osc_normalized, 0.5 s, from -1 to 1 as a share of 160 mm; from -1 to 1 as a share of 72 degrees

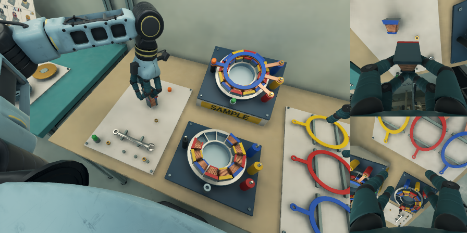R 424 -275 1118, 19 9 -98, -87 -44 -21, 71, tips 19 -47 134, 19 40 135, -19 40 135, -19 -40 135. L 420 258 1034, -21 9 -97, -38 -93 -1, 26, tips 19 19 130, 19 -23 131, -19 -4 131, -19 5 131. Base. Camera 119 26 1446, 51 21 -83, 38 -93 0

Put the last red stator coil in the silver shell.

[0.033, 0.235, -0.042, 0.061, -0.077, 0.217, -0.53, 0.000, 0.023, -0.011, 0.000, 0.000, -0.015, 0.000, 0.000, -0.015, 0.000, 0.000, -0.015, -0.007, -0.127, 0.015, -0.085, -0.151, -0.153, 0.80, 0.000, 0.000, 0.000, 0.000, 0.000, 0.000, 0.000, 0.000, 0.000, 0.000, 0.000, 0.000, 0.000, 0.000, 0.000]
